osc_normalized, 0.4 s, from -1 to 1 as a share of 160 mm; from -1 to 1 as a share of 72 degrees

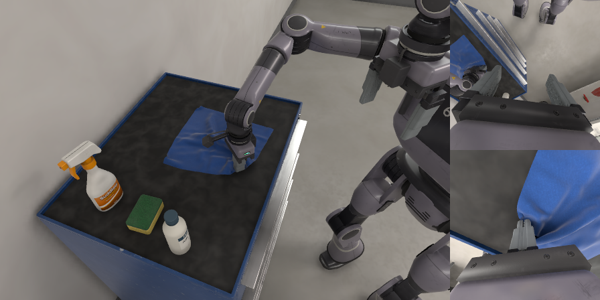R 517 -294 886, 0 1 -100, 2 -100 -1, 2. L 338 -49 1228, 0 0 -100, 0 100 0, 94. Camera 756 213 1595, -24 -62 -75, -92 39 -3

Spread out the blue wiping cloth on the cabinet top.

[0.010, 0.079, 0.138, 0.000, 0.000, 0.000, 1.00, 0.000, 0.000, 0.000, 0.000, 0.000, 0.000, -1.00]
